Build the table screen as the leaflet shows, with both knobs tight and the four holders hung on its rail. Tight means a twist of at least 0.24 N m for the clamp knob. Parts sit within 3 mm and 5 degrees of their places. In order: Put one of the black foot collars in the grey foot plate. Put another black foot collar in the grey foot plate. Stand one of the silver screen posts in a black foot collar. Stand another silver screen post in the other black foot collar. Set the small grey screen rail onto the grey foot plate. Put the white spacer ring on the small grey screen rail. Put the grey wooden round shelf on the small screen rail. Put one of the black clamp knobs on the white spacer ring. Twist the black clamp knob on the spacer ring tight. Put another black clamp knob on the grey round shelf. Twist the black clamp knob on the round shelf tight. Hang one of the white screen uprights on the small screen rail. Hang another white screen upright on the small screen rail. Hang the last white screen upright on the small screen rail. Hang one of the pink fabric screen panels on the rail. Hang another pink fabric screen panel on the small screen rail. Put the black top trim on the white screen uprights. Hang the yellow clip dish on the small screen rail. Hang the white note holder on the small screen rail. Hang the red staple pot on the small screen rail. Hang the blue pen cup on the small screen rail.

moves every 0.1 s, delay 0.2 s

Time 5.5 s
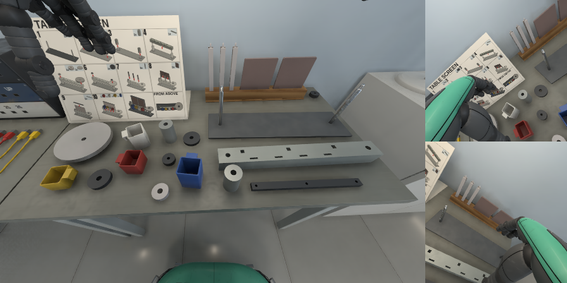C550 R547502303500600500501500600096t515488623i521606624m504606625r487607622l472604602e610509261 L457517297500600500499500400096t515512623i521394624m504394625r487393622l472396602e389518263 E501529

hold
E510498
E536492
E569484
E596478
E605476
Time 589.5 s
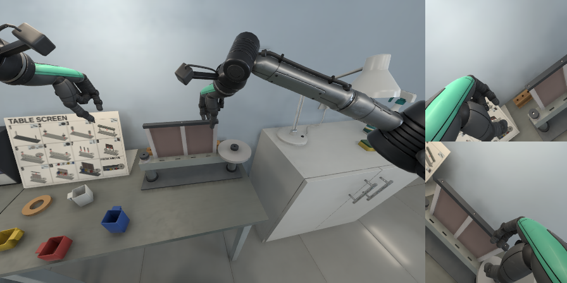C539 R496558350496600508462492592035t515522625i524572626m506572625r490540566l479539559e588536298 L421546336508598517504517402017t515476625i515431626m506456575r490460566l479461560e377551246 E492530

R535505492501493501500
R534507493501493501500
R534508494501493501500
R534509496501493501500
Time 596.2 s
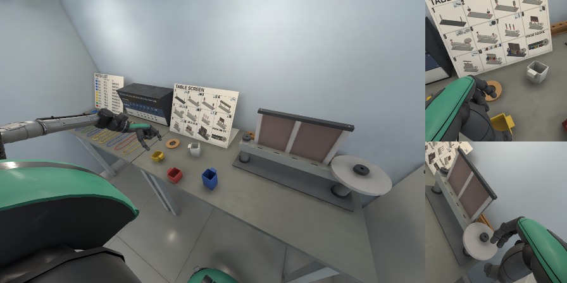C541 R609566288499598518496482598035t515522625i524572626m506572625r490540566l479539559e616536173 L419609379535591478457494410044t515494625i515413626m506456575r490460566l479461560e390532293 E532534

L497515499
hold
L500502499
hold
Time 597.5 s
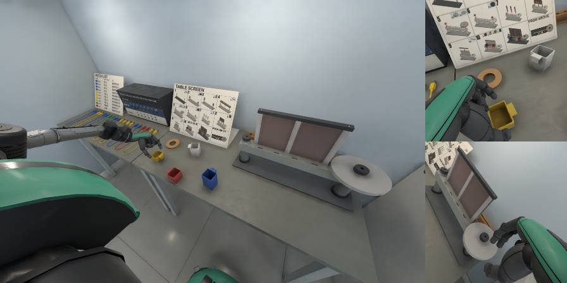C541 R609566288499598518496482598035t515522625i524572626m506572625r490540566l479539559e616536173 L416623379535591477458494410039t515490625i515416626m506456573r491460565l479461559e392537296 E532534

L500505500
L500505500
L500506500
L501506499
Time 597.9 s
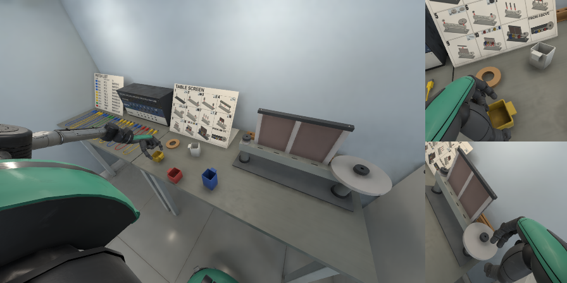C541 R609566288499598518496482598035t515522625i524572626m506572625r490540566l479539559e616536173 L417625379535591477457494410039t515490625i515416626m506456574r490460566l479461560e393539297 E532534

L501506499
L500506499
L499505500
hold
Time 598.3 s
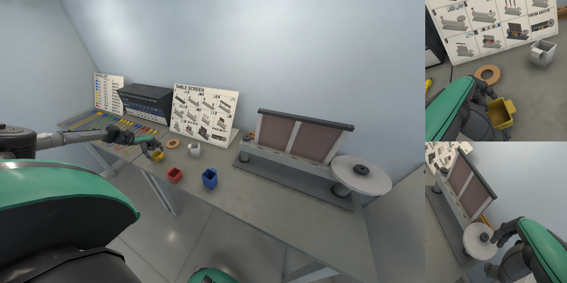C541 R609566288499598518496482598035t515522625i524572626m506572625r490540566l479539559e616536173 L417628379535591477458494410039t515490625i515416626m506456574r490460566l479461560e393540298 E532534

hold
hold
Lt500496500i500504500
hold
Li500504500
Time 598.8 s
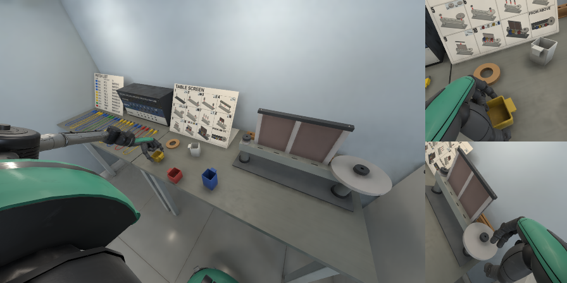C541 R609566288499598518496482598035t515522625i524572626m506572625r490540566l479539559e616536173 L417629379535591477458494410039t515490625i515416626m506456574r490460566l479461560e394541298 E532534

Lt500497500i500505500
Lt500497500i500505500
Lt500496500i500505500
Lt500499500i500503500
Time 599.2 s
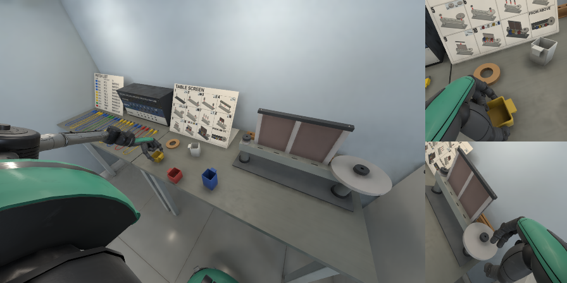C541 R609566288499598518496482598035t515522625i524572626m506572625r490540566l479539559e616536173 L417629379535591477458494410031t515486625i515422626m506456574r490460566l479461560e394541298 E532534

Lt501494499i501507499m500500498r500500499l500500499
Lt501488498i501512498m500500497r500500497l500500497
Lt501487498i501513498m500500497l501500497
Lt501486498i501514497m500500497r500500497
Lm500500497r500500497l501499498
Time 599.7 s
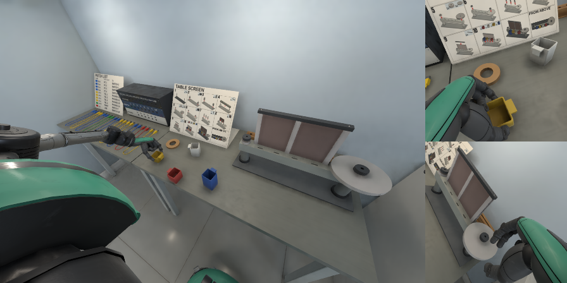C541 R609566288499598518496482598035t515522625i524572626m506572625r490540566l479539559e616536173 L417629379535591477458494410029t515484624i515424626m506456572r490460564l479461558e394541298 E532534

Lm500500497l500500498
Lm500500497r500500497l500500498
Lm500500497l500500498
L500496500m500500497r500499497l500500498
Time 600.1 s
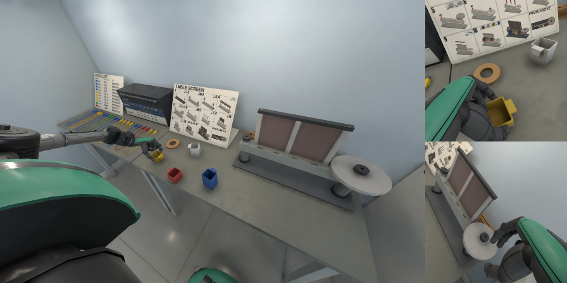C541 R609566288499598518496482598035t515522625i524572626m506572625r490540566l479539559e616536173 L417629379535591477458494410029t515484624i515424625m506456568r490460561l479460555e394541298 E532534

L501489500
L501481500m500499497r500499498l500499498
L502475500
L505472500500499500500
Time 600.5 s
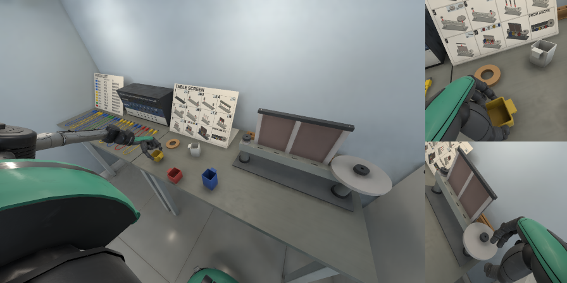C541 R609566288499598518496482598035t515522625i524572626m506572625r490540566l479539559e616536173 L417626379535591478458494410029t515484624i515424625m506456565r490459558l479460553e393540297 E532534

L510472500500496500500r499499499l500499499
L517473499500494500500
L524476498500493500500
L529478497500493499500
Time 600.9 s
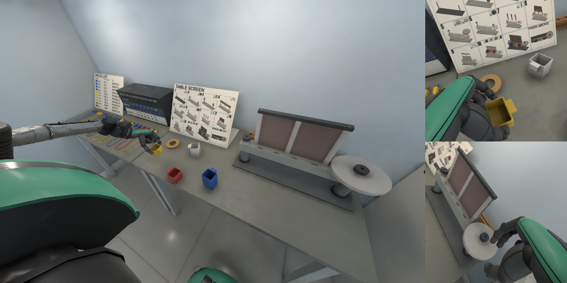C541 R609566288499598518496482598035t515522625i524572626m506572625r490540566l479539559e616536173 L419617379535591479460494409029t515484624i515424625m506455563r490458557l479459551e390534294 E532534

L533479495500493499500
L535481494500493500500
L536484494500493500500
L536486495500492500500
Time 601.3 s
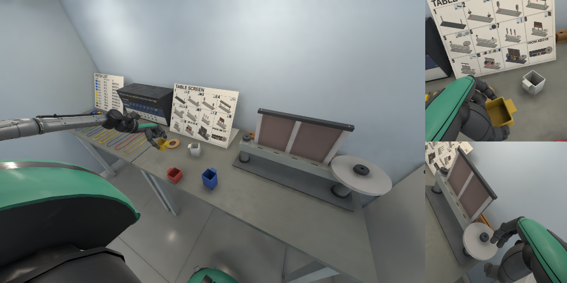C541 R609566288499598518496482598035t515522625i524572626m506572625r490540566l479539559e616536173 L432607377538591483470494405029t515484624i515424625m506455563r490458556l479459551e388527289 E532534

L534488494499491500500
L533489494499491500500
L533489495500490499500
L534489495500490499500e506491506
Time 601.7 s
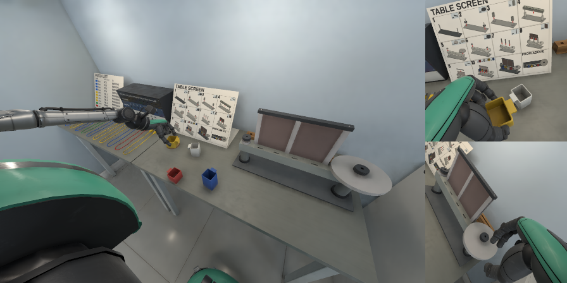C541 R609566288499598518496482598035t515522625i524572626m506572625r490540566l479539559e616536173 L446601375539591487481493402029t515484624i515424625m506455563r490458556l479459551e389521289 E532534

L535491494500490500500e505498507
L535493494500490500500
L535494494500489500500
L535494494500489500500
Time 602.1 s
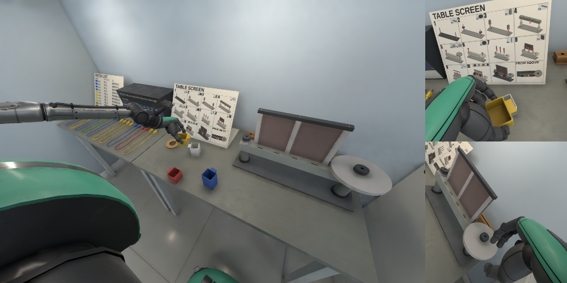C541 R609566288499598518496482598035t515522625i524572626m506572625r490540566l479539559e616536173 L459598374540591491493494400029t515484624i515425625m506455563r490458556l478459551e391517291 E532534

L536494493500489500500
L536494492500490500500
L535495491501490500500
L533496490501490500500
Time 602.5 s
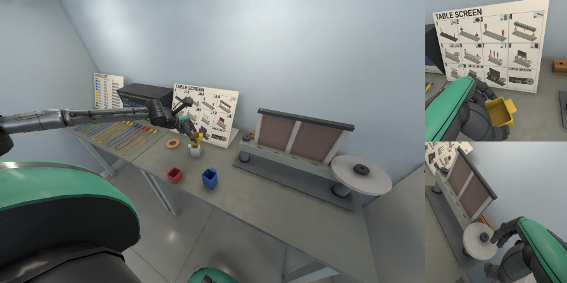C541 R609566288499598518496482598035t515522625i524572626m506572625r490540566l479539559e616536173 L475595371541591498510494401029t515484624i515425625m506455563r490458556l478459551e392527295 E532534

L533497488500490500500
L532497487500490500500
L532498486500489500500
L532499484500488500500t500486498r500499499
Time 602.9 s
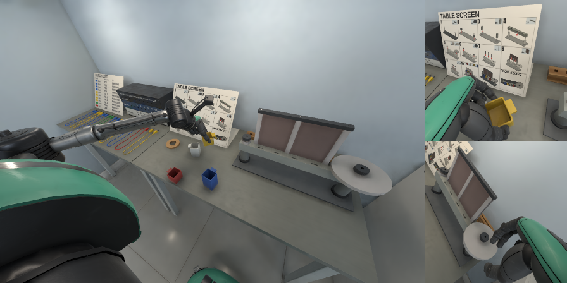C541 R609566288499598518496482598035t515522625i524572626m506572625r490540566l479539559e616536173 L487593367541591504522494403029t515484624i515425625m506455563r490458556l478459551e397546301 E532534

L532501482500488500500
L531501481500488501500
L531501480500488501500
L532500480500488500500e545522512
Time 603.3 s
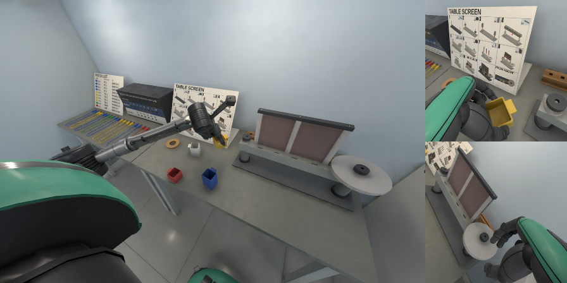C541 R609566288499598518496482598035t515522625i524572626m506572625r490540566l479539559e616536173 L500593361540591511538494408029t514484624i515425625m506455563r490457556l478458551e410564307 E532534

L532500481500487500500e547518511
L532500482500487500500e549515508
L533501481499488500500e547508508
L533501482499489500500e538480520
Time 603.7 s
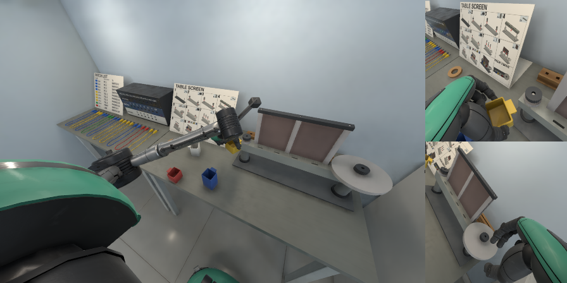C541 R609565288499598518496482598035t515522625i524572626m506572625r490540566l479539559e616536173 L515593353536591519556494417029t514484624i515425625m506455563r490457556l478458551e429573312 E532534

L530501484500489500500e531453531
L526499487500489501500e531444529
L526501487499489501500e536453519
L529501487499490500500e541465510
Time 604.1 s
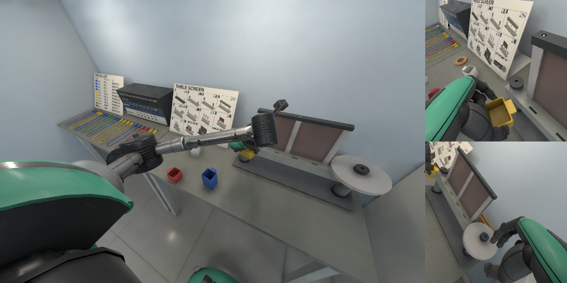C541 R609566288499598518496482598035t515522625i524572626m506572625r490540566l479539559e616536173 L527593347534591524567494426029t514484624i515425625m506455563r490457556l478458551e445567320 E532534

L532505490499490500500e543478502
L533508494499491500500e543488497
L531509497500492500500e539495493
L527508499500494500500
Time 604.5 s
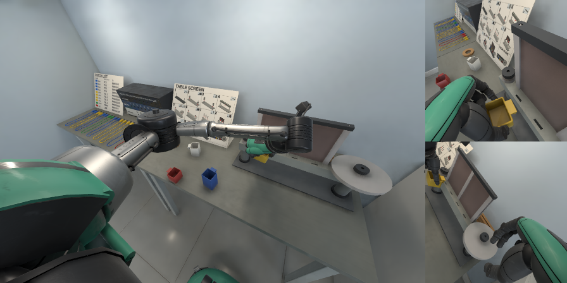C541 R609565288499598518496482598035t515522625i524572626m506572625r490540566l479539559e616536173 L540595342528592529579495439029t514484624i515425625m506455563r490457556l478458551e462552325 E532534

L520505500500496499500
L513504500500497499500
hold
hold
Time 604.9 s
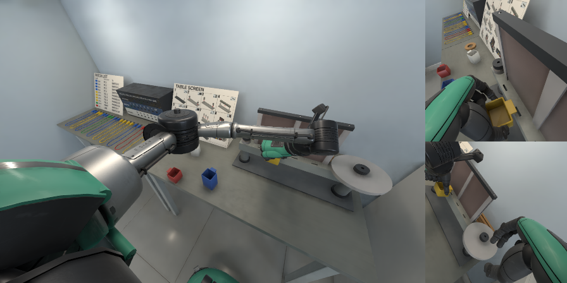C541 R609565288499598518496482598035t515522625i524572626m506572625r490540566l479539559e616536173 L550598341526592531584495446029t514484624i515425625m506455563r490457556l478458551e475551322 E532534

hold
L501500500
L502502501500499499500
L502503502
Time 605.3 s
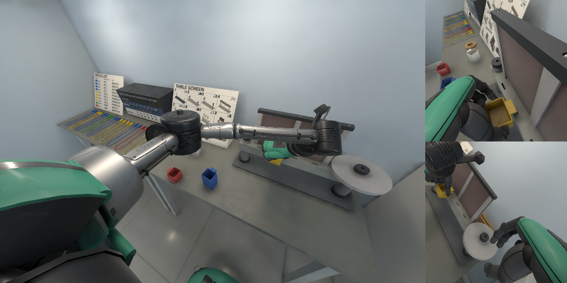C541 R609565288499598518496482598035t515522625i524572626m506572625r490540566l479539559e616536173 L551598342526591531584495446029t514484624i515425625m506455563r490457556l478458551e477552321 E532534

L501504503
L500503502
L500503501
hold
